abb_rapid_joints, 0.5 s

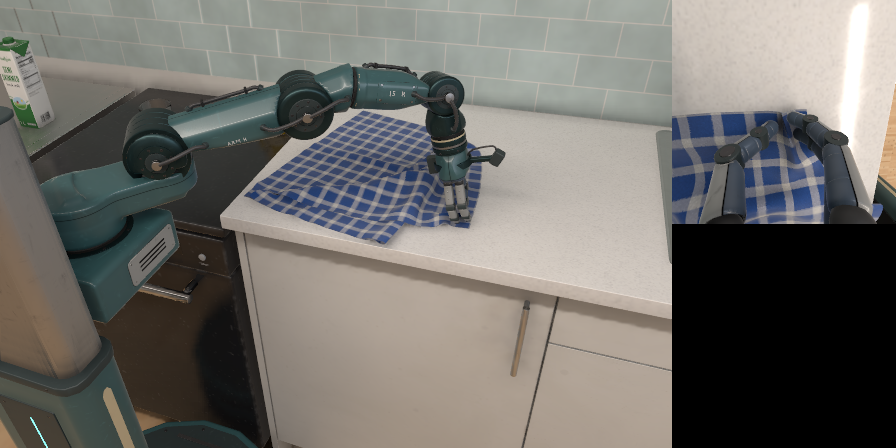R joints 39 19 72 29 -12 69 123, 404 -538 76, -6 -26 -96, -100 -3 7, 11, tips 0 -13 122, 10 10 123, -10 15 123. Torso joints 694. Camera -503 -665 699, 75 31 -58, 36 -93 -4
MoveAbsJ [38.6,19.0,71.8,28.9,-11.9,68.7,123.2], vmax, fine, tool0;
g_MoveTo 11.3;
Set_thumb [0.0,-13.1,121.9];
Set_index [9.7,9.8,123.3];
Set_middle [-9.7,15.5,122.9];
Set_torso [693.8];

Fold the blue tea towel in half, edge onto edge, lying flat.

MoveAbsJ [38.5,19.2,72.2,29.2,-11.9,68.3,123.3], vmax, fine, tool0;
g_MoveTo 0.0;
Set_thumb [0.0,-5.6,122.0];
Set_index [9.7,-0.2,123.1];
Set_middle [-9.7,11.2,123.0];
